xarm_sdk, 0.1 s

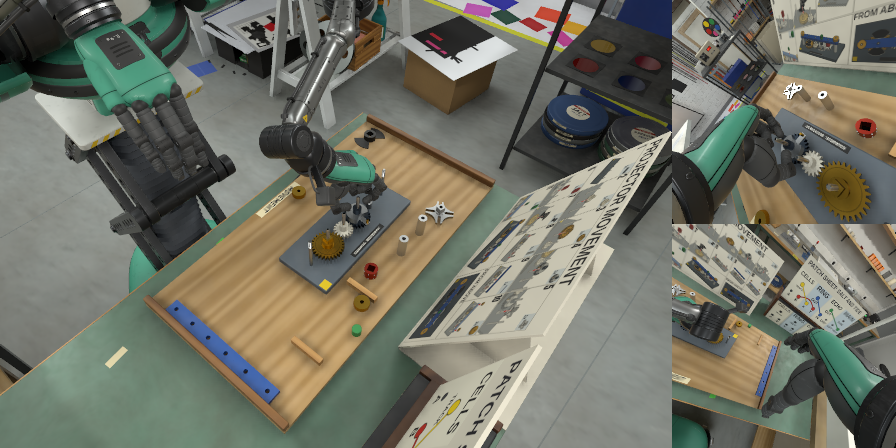R 418 -106 325, 0 0 -100, 100 0 0, 96, tips 15 -12 123, 21 106 124, 4 106 125, -13 107 122, -28 104 102. L 516 145 60, 2 6 -100, -37 -93 -6, 11, tips 17 -28 106, 18 -65 108, 7 -44 65, -10 -42 58, -22 -41 52. Base. Camera 875 -282 724, -43 44 -79, 71 70 1
right.set_servo_cartesian([417.7, -106.2, 324.6, -179.9, 0.1, 90.0])
right.set_gripper_position(850)
right.move_thumb(14.9, -12.0, 123.1)
right.move_index(21.1, 105.6, 124.2)
right.move_middle(3.9, 106.2, 125.3)
right.move_ring(-12.5, 106.7, 121.6)
right.move_little(-28.2, 104.3, 102.2)
left.set_servo_cartesian([516.2, 145.2, 59.7, -176.4, 0.5, -21.9])
left.set_gripper_position(99)
left.move_thumb(16.9, -28.4, 106.5)
left.move_index(17.6, -65.1, 107.6)
left.move_middle(6.7, -44.1, 64.6)
left.move_ring(-10.0, -42.0, 57.6)
left.move_little(-21.6, -40.9, 52.1)
base.move(0.0, 0.0, 0.0)

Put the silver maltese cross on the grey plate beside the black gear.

right.set_servo_cartesian([417.6, -106.2, 324.7, -180.0, 0.1, 90.0])
left.set_servo_cartesian([520.1, 150.2, 92.2, -176.4, 0.5, -21.9])
left.set_gripper_position(118)
left.move_thumb(16.9, -27.2, 106.7)
left.move_index(17.0, -67.4, 107.9)
left.move_middle(6.7, -44.2, 70.6)
left.move_ring(-10.0, -41.1, 63.0)
left.move_little(-21.3, -39.6, 57.1)
base.move(0.1, 0.0, 0.0)
